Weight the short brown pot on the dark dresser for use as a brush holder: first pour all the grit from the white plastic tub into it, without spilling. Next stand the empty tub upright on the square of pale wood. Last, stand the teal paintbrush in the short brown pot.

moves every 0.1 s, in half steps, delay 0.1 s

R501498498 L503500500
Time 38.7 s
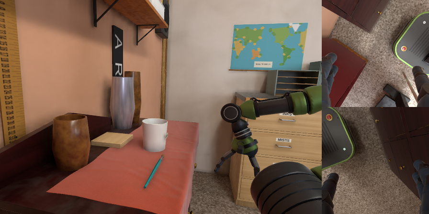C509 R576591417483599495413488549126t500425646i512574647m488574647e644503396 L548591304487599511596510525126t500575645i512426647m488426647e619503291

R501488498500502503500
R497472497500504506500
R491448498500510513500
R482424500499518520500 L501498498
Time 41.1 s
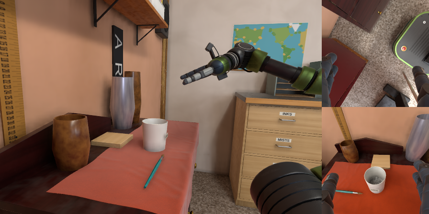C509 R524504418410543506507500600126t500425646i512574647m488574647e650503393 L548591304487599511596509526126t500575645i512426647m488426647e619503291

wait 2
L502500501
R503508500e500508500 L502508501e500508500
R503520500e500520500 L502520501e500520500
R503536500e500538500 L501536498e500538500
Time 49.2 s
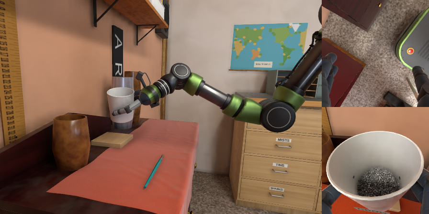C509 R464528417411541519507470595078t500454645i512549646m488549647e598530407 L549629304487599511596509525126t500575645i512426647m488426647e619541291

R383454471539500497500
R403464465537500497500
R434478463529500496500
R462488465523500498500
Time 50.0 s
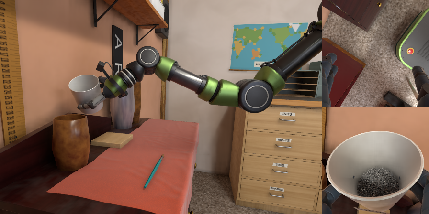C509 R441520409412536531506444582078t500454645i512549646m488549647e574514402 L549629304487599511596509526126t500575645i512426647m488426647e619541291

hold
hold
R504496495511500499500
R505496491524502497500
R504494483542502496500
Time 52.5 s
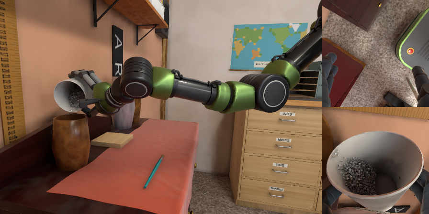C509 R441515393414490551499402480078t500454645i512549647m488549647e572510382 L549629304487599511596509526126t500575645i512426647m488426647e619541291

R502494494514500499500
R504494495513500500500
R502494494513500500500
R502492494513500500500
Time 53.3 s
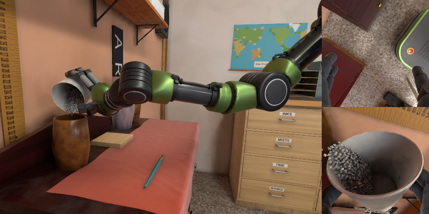C509 R440514391414484549498406466078t500454645i512549647m488549647e572509380 L549629304487599511596509526126t500575645i512426647m488426647e619541291

R502496494514500499500
R504496495513500500500
R504494493513500500500
R504494493514500499500
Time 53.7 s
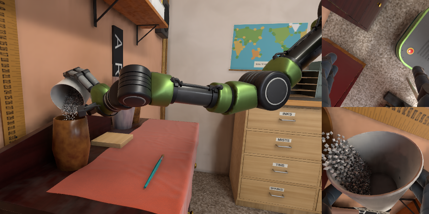C509 R440513390414481547497409458078t500454645i512549647m488549647e571508379 L549629304487599511596509526126t500575645i512426647m488426647e619541291

R503494490517500499500
R503494487521500500500
R501492483527500499500
R501492480530500499500
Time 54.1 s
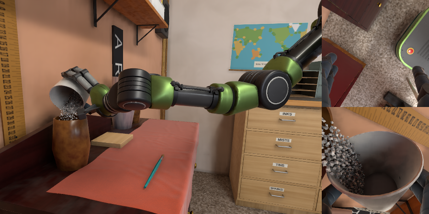C509 R440512388414477545497413450078t500454645i512549647m488549647e571508378 L549629304487599511596509526126t500575645i512426647m488426647e619541291

R501492480530500499500
R503494481527500499500
R503494484523500498500
R503496490514500499500
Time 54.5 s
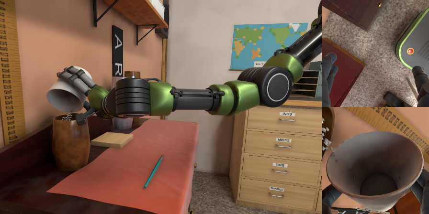C509 R440511385414471541496423436078t500454645i512549647m488549647e570506376 L549629304487599511596509526126t500575645i512426647m488426647e619541291

R502496494508500499500
hold
hold
hold
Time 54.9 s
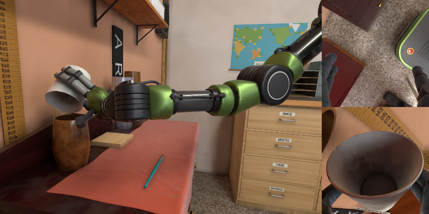C509 R440511383413468539496428431078t500454645i512549647m488549647e569505375 L549629304487599511596509526126t500575645i512426647m488426647e619541291

hold
hold
R505498504
R506498505
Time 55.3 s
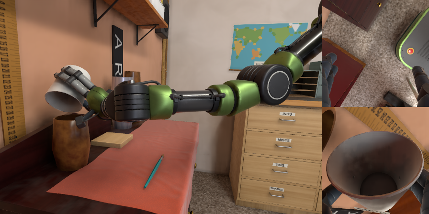C509 R440511383413468539496428431078t500454645i512549647m488549647e569504375 L549629304487599511596509526126t500575645i512426647m488426647e619541291

hold
hold
R503496503
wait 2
R504496511489500501500
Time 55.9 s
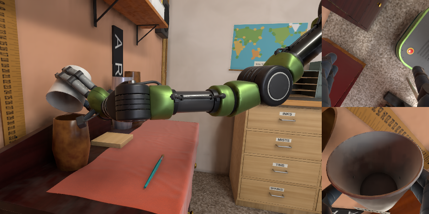C509 R440511383413468539496428431078t500454645i512549647m488549647e570505376 L549629304487599511596509526126t500575645i512426647m488426647e619541291

R504494519477500502500
R506490534458500504500
R506488542442500503500
R506486549428500505500
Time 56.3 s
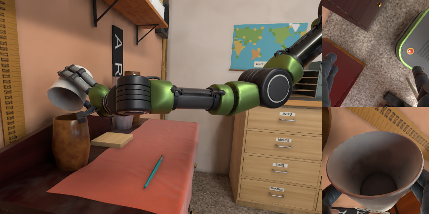C509 R440511387414473543496418442078t500454645i512549647m488549647e571507377 L549629304487599511596509526126t500575645i512426647m488426647e619541291

R507486550418500507500
R509494560419504512500
R513508571422508518500
R522532592429518529500
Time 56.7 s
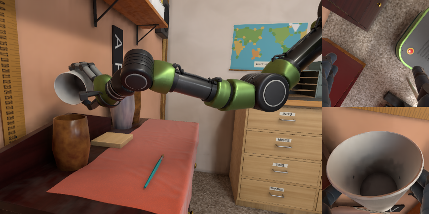C509 R441510395415491552500401483078t500454645i512549647m488549647e572510382 L549629304487599511596509526126t500575645i512426647m488426647e619541291

R532554605432526537500
R539568609434532541500
R541572603434534544500
R540570589433536545500
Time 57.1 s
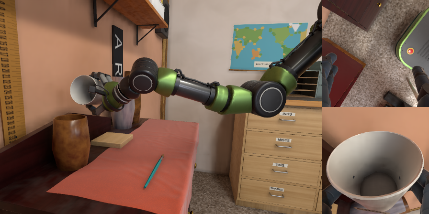C509 R446518412425498566521404520078t500454645i512549647m488549647e576515389 L549629304487599511596509526126t500575645i512426647m488426647e619541291

R538566576433536545500
R534560562433538545500
R530556551433538545500
R526552540433538545500
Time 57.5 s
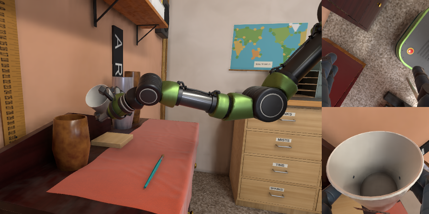C509 R452530425440508580550427546078t500454645i512549647m488549647e580519394 L549629304487599511596509526126t500575645i512426647m488426647e619541291

R523548532433536545500
R519546527433536545500
R516546519433536545500
R512546510435534542500
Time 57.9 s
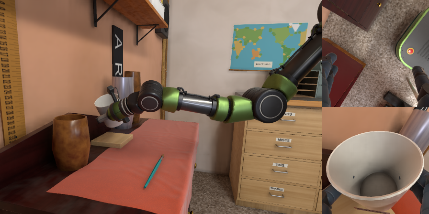C509 R456538431453526584576463554078t500454645i512549647m488549647e582520396 L549629304487599511596509526126t500575645i512426647m488426647e619541291

R510546503441532539500
R508544499456524531500
R505540497470516520500
R504536498484508510500
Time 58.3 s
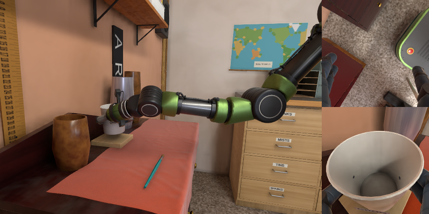C509 R457546431460543581589496546078t500454645i512549647m488549647e582520396 L549629304487599511596509526126t500575645i512426647m488426647e619541291

R504528498
R503518500
R503508500
hold
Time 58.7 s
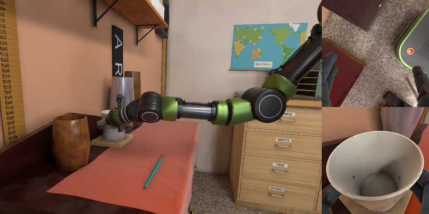C509 R457551431461546580590501544078t500454645i512549647m488549647e582520396 L549629304487599511596509526126t500575645i512426647m488426647e619541291

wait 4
R501498498
hold
hold
hold
Rt500509500i500493500m500493500
Rt500503500i500498500m500498500
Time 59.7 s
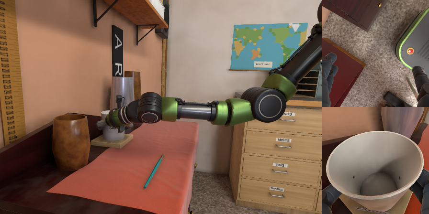C509 R457551431461546580590500544078t500454645i512549646m488549646e581520396 L549629304487599511596509526126t500575645i512426647m488426647e619541291

Rt500499500i500501500m500501500
Rt500498500i500502500m500502500
Rt500497500i500503500m500503500
Rt500496500i500504500m500504500
Rt500486500i500511500m500511500
Rt500486500
Rm500507500
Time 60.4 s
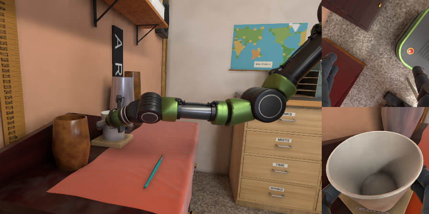C509 R457551431461546580590501544090t500448645i512555647m488555647e581520396 L549629304487599511596509526126t500575645i512426647m488426647e619541291

hold
R504498498
R508492491
R512484479
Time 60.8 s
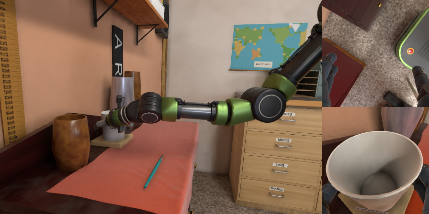C509 R457551430461546580590501544107t500437645i512562647m488562647e581520396 L549629304487599511596509526126t500575645i512426647m488426647e619541291

R522472461
R528462448
R532456441
R532452441
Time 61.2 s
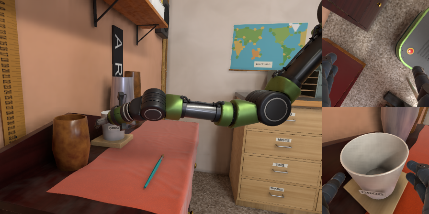C509 R460547424460546579590501544107t500437645i512562647m488562647e584522394 L549629304487599511596509526126t500575645i512426647m488426647e619541291

R527460452
R520468464
R514482480
R508490491
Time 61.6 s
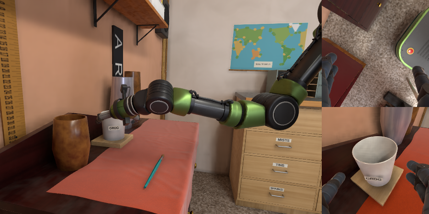C509 R464541416460546579590501544107t500437645i512562647m488562647e587524391 L549629304487599511596509526126t500575645i512426647m488426647e619541291

hold
hold
hold
R508488491494502498500t500509500i500491500m500492500
R515480482485504496500t500513500i500488500m500488500
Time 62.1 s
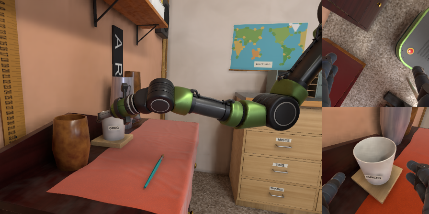C509 R465540416461546580590501544107t500437645i512562647m488562647e588524391 L549629304487599511596509526126t500575645i512426647m488426647e619541291

R534472466469506490500t500513500i500488500m500488500
R553472456456506484500t500512500i500488500m500488500
R576482441441508477500t500513500i500488500m500488500
R591494433432510472500t500512500i500488500m500488500
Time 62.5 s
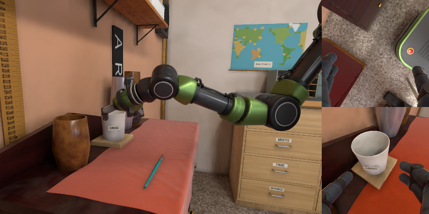C509 R470537410466561571591503541077t500453645i512547647m488547647e588525390 L549629304487599511596509526126t500575645i512426647m488426647e619541291

R603508428424512469500t500511500i500488500m500488500
R608520429421512467500t500502500i500498500m500498500
R609536433421512467500t500506500i500495500m500496500
R607548439422512468500t500501500i500499500m500499500
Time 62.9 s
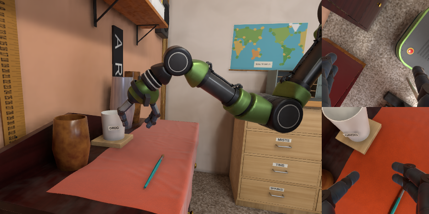C509 R486539397482589541594503534057t500463645i512537647m488537647e590526391 L549629304487599511596509526126t500575645i512426647m488426647e619541291

R592560447432510472500t500505500i500496500m500496500
R575566458443508475500t500501500
R550564472462506483500t500503500
R530554483t500499500m500498500
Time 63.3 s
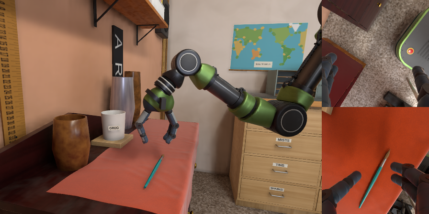C509 R501549388497600506596501529050t500467645i512534647m488534647e596530395 L549629304487599511596509526126t500575645i512426647m488426647e619541291

R515536492
Rt500499500
hold
hold
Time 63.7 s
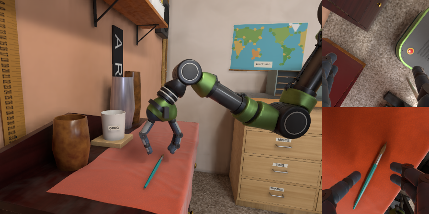C509 R504555386500600500596500528050t500466645i512533647m488533647e600532396 L549629304487599511596509526126t500575645i512426647m488426647e619541291

hold
R503514503t500505500i500495500m500495500
R503530503
R504544501500502500500t500505500i500495500m500495500
R503544500t500505500i500495500m500495500
